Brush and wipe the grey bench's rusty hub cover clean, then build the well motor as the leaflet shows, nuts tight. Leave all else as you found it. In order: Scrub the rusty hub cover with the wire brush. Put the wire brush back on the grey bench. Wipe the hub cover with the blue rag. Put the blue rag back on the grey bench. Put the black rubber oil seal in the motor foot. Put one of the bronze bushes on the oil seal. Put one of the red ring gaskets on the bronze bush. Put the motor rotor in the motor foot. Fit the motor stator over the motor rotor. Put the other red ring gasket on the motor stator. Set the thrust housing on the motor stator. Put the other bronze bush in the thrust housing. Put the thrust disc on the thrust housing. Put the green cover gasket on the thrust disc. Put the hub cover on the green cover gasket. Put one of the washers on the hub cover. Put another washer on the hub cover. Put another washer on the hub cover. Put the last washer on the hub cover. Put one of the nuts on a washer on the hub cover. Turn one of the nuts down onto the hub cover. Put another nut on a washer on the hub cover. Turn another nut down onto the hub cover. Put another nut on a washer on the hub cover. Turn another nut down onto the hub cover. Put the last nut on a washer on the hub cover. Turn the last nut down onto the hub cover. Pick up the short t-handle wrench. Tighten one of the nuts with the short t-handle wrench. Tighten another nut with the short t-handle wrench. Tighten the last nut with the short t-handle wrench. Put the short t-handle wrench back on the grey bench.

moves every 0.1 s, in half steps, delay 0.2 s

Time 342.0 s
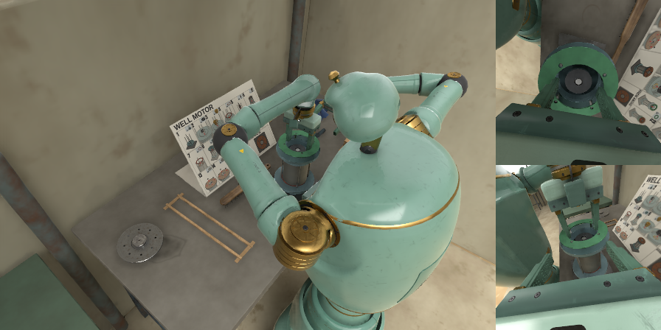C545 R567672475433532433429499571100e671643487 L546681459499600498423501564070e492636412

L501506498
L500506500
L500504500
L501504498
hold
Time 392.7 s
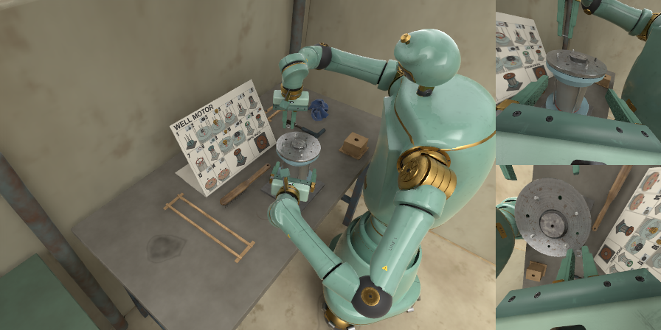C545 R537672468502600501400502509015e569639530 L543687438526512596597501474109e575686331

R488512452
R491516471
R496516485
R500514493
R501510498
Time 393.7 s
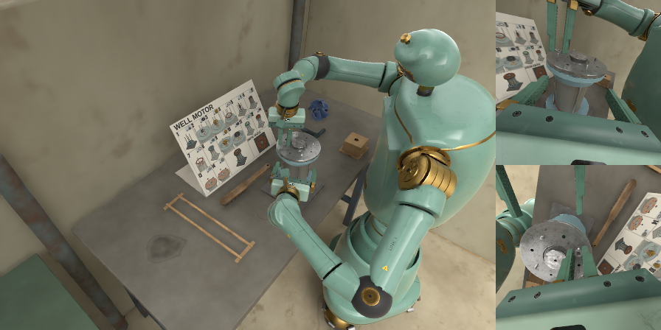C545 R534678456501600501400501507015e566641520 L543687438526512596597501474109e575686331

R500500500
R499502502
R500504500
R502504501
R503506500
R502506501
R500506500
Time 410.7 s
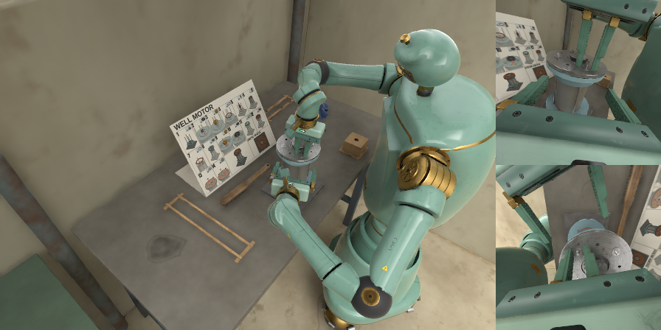C545 R547679445501600501410501543020e564643514 L543687438526512596597501474109e575686331

R513468539
R519480569500502500504
R524488589e519504583
R527490596501502498500e525508588
R527498599501502498500
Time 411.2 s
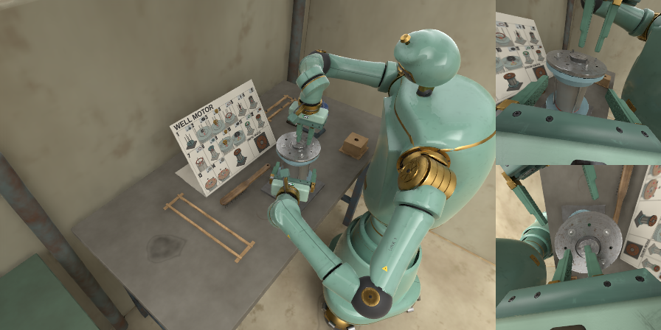C545 R550672458501600500410500544024e567640526 L543687438526512596597501474109e575686331

R526504600501504498500
R521512600
R519520600501504498500
R517524599501504498500
R517524599501504498500e566520580
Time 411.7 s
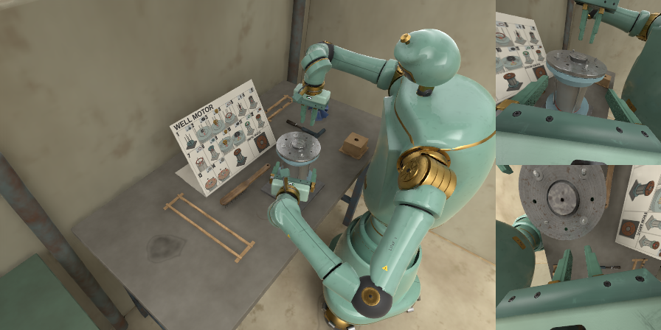C545 R556674483501600500411501547024e578643550 L543687438526512596597501474109e575686331

R517524599501504498500e570520573
R517526599501504498500
R517526599500504500500
R517524599502504501500
R515524598503504500500
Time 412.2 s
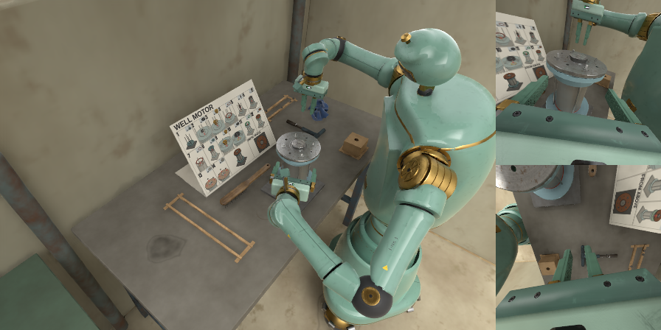C545 R560681509501600500413501550024e598647569 L543688438525512596597501474109e575686331

R515524598501504498500
R517524599500504500500
R517524602502506501500
R517524599
R515524598501504498500
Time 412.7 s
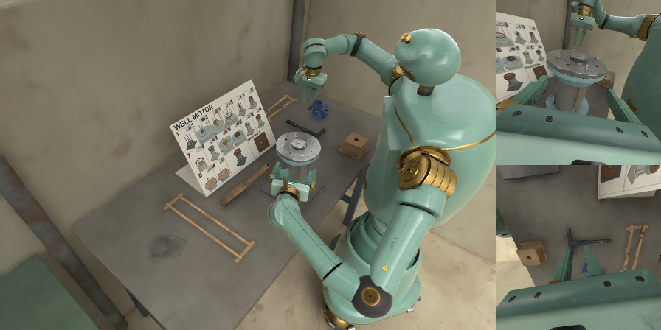C545 R564687535501600500415501553024e620649580 L543687438526512596597501474109e575686331

R515522598501504498500
R515524598500504500500
R515524598502504501500
R514524597502504501500
R508530595502506501500
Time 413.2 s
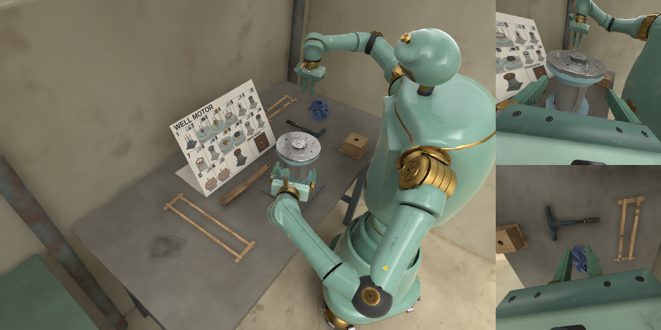C545 R568694561502600500417501556024e637649583 L543687438526512596597501474109e575686331

R500538592
R486550584501504498500
R472558576501504498500
R465562571502506501500 L500500500
R465562571
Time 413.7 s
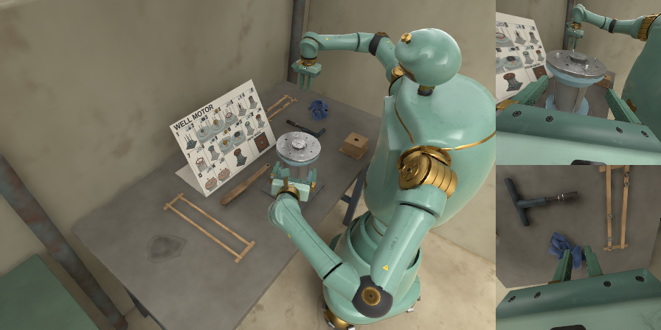C545 R566705584502600499419502559024e639651583 L543687438525512596597501474109e575686331

R467562570502504501500
R466562564502504501500
R467558548
R472552532502502501500
R480544517
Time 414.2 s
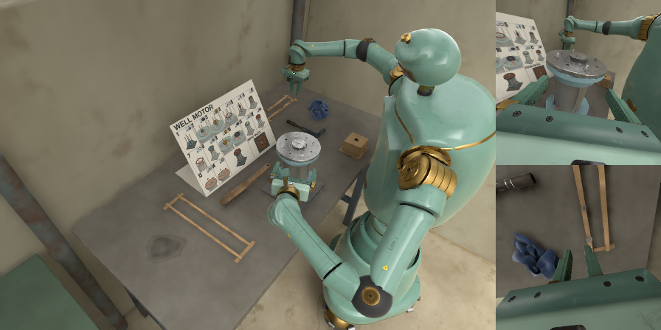C545 R558721601502600499422502562024e627657581 L543688438525512596597501474109e575686331

R487534508
R493524500
R497516498
R500508497
R500504500
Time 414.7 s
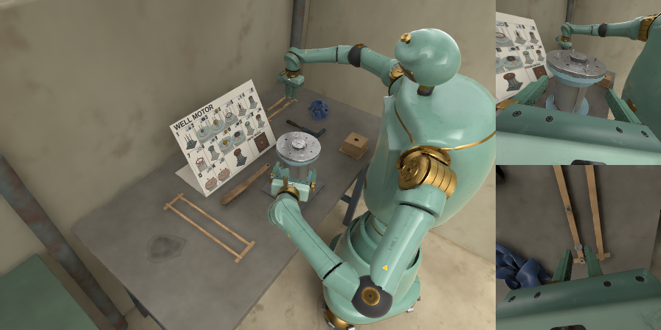C545 R555730604502600500422502563024e622661579 L543687438526512596597501474109e575686331

hold
hold
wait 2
R501506498
R501512498
R501514498
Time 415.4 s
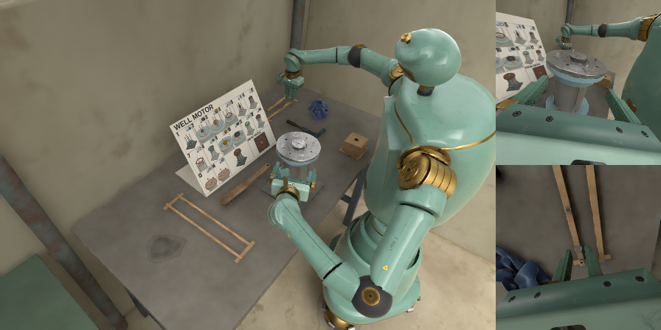C545 R555730604502600500422501563024e622661579 L543687438526512596597501474109e575686331

R501512498
R500510500
R500508500
R500506500
hold
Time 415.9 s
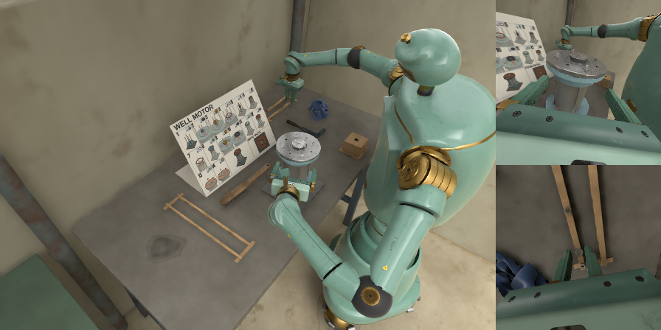C545 R555734604502600500422501563024e621663579 L543687438526512596597501474109e575686331

hold
R503498500500500500497
hold
R501500498500500500497
R500500500
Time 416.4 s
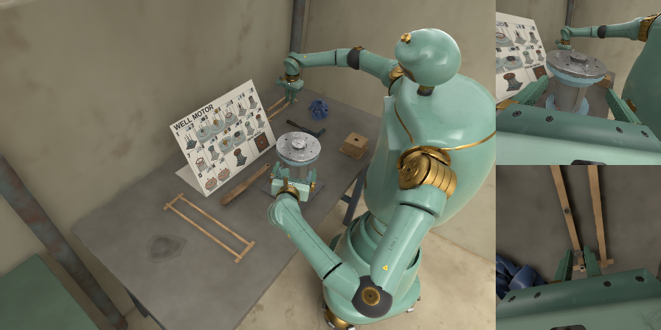C545 R555734604502600500422501563021e621663579 L543687438526512596597501474109e575686331

R500498500500500500497
hold
R501498498500500500497
hold
hold
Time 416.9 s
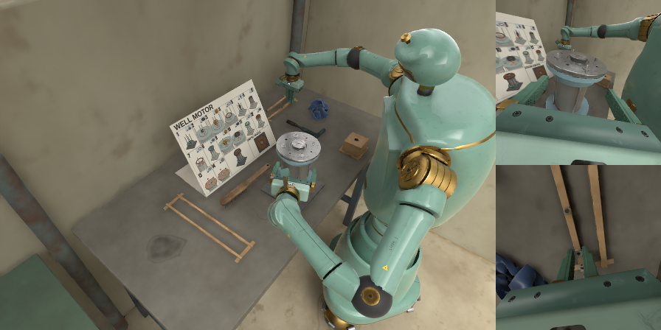C545 R555734603502600500422501563015e621663579 L543687438526512596597501474109e575686331

R502500501
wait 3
R500496500
R500492500
R500486500
R501480498
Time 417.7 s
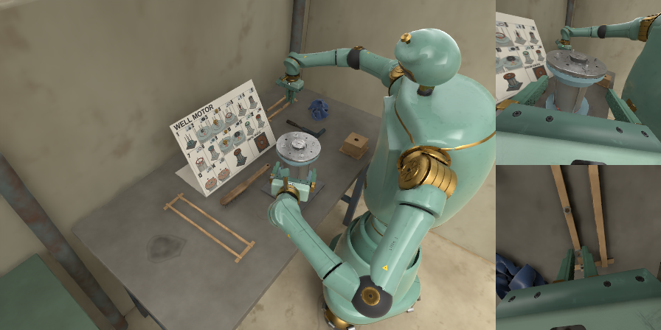C545 R555734604502600500422501563015e621663579 L543687438526512596597501474109e575686331

R504474495
R509466491
R516452482
R522438469
R531430454500498500500
